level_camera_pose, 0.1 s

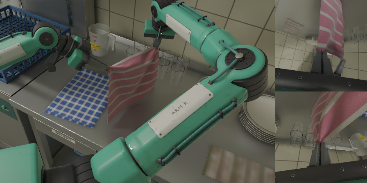R 122 534 836, 0 92 40, -100 0 1, 2. L -71 532 666, 80 58 12, -14 -1 99, 3. Camera 831, 6 69 72, 100 -9 0
R530634459500592540400500501002 L482633416580558512486499599003

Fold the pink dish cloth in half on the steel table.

R531632459501591541400500502004 L482631417581558512486499599004
